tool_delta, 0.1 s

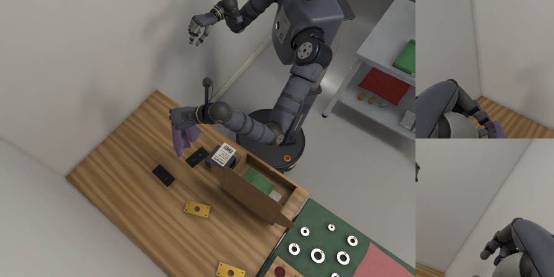R -98 883 903, -52 70 -48, -57 -71 -41, 13, tips 15 27 124, 15 67 126, 7 44 74, -10 40 66, -22 39 60. L -162 884 546, -33 80 49, 93 21 29, 0, tips 16 -39 125, 17 -52 126, 7 -45 63, -10 -43 56, -22 -42 51. Base. Camera 1386, -4 89 44, 100 5 0

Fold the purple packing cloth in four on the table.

R500500500500500500501t500500500i500500500m500500500r500500500l501500500 L500500500500500500501t500481493i502518492m500500500r500500500l500500500 B500500500
